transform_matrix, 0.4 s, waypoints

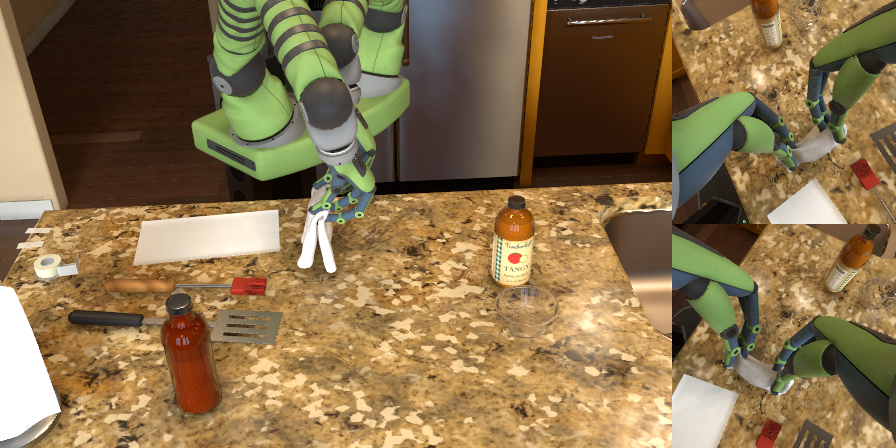R 545 -442 133, -52 -19 -83, 56 67 -50, 8, tips 14 23 147, 24 45 144, 6 48 144. L 490 -382 133, -24 -49 -84, -72 -49 49, 6, tips 14 -24 147, 24 -43 145, 6 -46 143. Camera 1410 -1212 878, -61 56 -56, 70 71 -6
right matrix: -0.648 0.557 -0.519 0.545 0.722 0.666 -0.187 -0.442 0.241 -0.496 -0.834 0.133; gripper: 0.008; thumb: 0.014 0.023 0.147; index: 0.024 0.045 0.144; middle: 0.006 0.048 0.144
left matrix: 0.651 -0.720 -0.242 0.490 -0.721 -0.487 -0.492 -0.382 0.237 0.495 -0.836 0.133; gripper: 0.006; thumb: 0.014 -0.024 0.147; index: 0.024 -0.043 0.145; middle: 0.006 -0.046 0.143

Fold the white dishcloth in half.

right matrix: -0.649 0.557 -0.518 0.586 0.722 0.666 -0.189 -0.406 0.240 -0.497 -0.834 0.101; gripper: 0.000; thumb: 0.016 0.039 0.147; index: 0.021 0.035 0.139; middle: 0.006 0.043 0.142
left matrix: 0.651 -0.720 -0.241 0.531 -0.721 -0.488 -0.492 -0.344 0.236 0.494 -0.837 0.100; gripper: 0.000; thumb: 0.016 -0.038 0.147; index: 0.020 -0.032 0.139; middle: 0.006 -0.041 0.141
